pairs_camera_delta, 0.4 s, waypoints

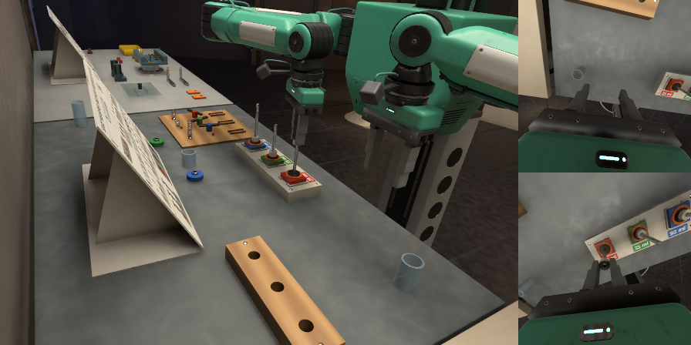R 89 -81 828, -7 88 47, -23 -48 85, 20. L 209 -4 603, -8 87 48, -47 -45 76, 57. Base. Camera 453, 7 -88 -48

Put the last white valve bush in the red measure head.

R: position x=+1 y=+3 z=+2 grip=-20 | L: position x=+0 y=+0 z=+0 | base forward=+0 left=+0 turn_left=+0.0
